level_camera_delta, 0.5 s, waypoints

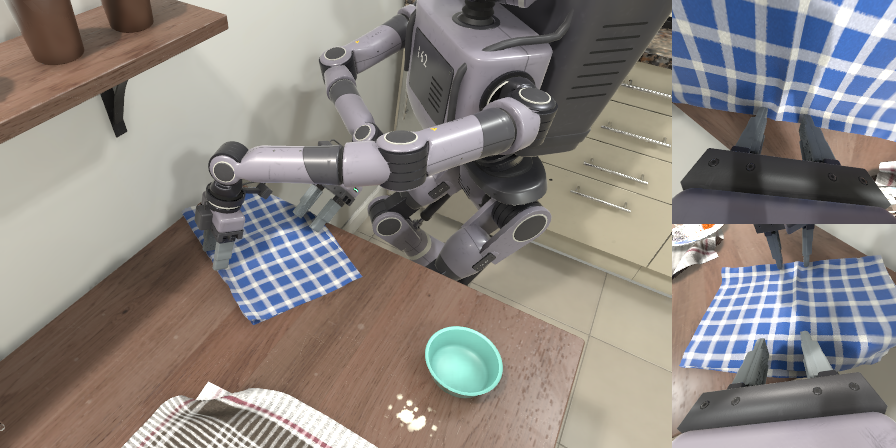R -45 699 726, -62 57 -54, -66 0 75, 46. L -223 701 624, -25 96 -15, 51 0 -86, 46. Camera 1486, 1 70 71, 100 -2 0

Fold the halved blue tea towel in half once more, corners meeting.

R500511500500500500500 L501511500
